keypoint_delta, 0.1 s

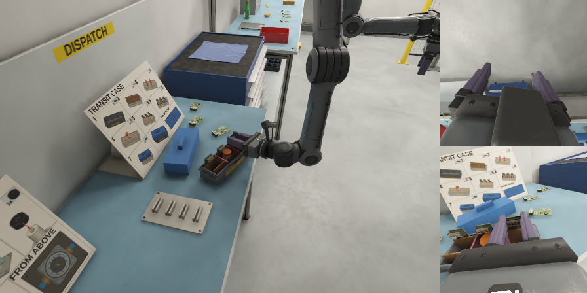R 47 619 800, -78 13 61, 62 2 79, 30. L 954 531 1223, 0 100 0, -50 0 -86, 94. Base. Camera 708, 0 64 77, 100 1 0

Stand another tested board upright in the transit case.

R500505500504499504497499495 L500500500
